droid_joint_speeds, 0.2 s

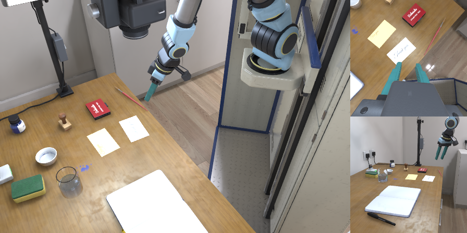R joints 41 28 -30 142 -11 -8 44, 272 -524 165, -5 -40 -92, -99 14 0, 34. Torso joints 701. Camera 1125 -247 896, -71 -15 -69, -21 98 -1

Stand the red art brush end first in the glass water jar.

[0.47, 0.44, 0.02, -0.27, 0.13, -0.22, 0.15, 0.57, 0.000]
